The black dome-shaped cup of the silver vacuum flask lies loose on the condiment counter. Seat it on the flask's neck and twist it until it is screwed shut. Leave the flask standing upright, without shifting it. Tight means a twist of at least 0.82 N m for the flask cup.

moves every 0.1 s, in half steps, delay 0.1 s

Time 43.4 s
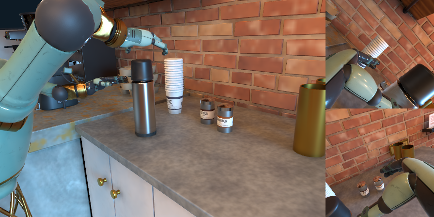C517 R491515430506550587600500493081t513489603i517589604m503590605e471499339 L461544473593491465465500406081t513511603i518412605m504410605e364542488

hold
hold
hold
R499500499
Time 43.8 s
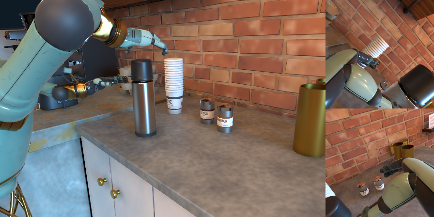C517 R491515430507550586600500492081t513489603i517589604m503590605e471499339 L461544474593491466465500406081t513511603i518412605m504410605e364542488

hold
R499500499
hold
hold
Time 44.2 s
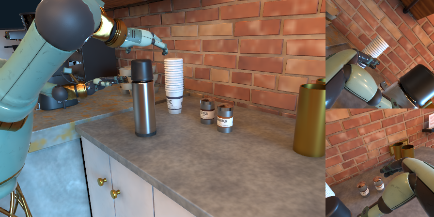C517 R491515430507550586600500492081t513489603i517589604m503590605e471499339 L461544473593491466465500406081t513511603i518412605m504410605e364542488

hold
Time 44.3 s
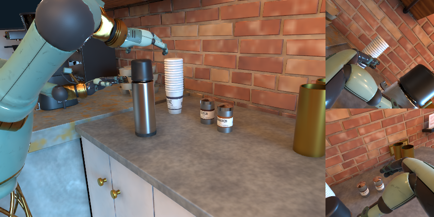C517 R491515430507550586600500492081t513489603i517589604m503590605e471499339 L461544474593491466465500406081t513511603i518412605m504410605e364542488

hold
hold
hold
hold
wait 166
done
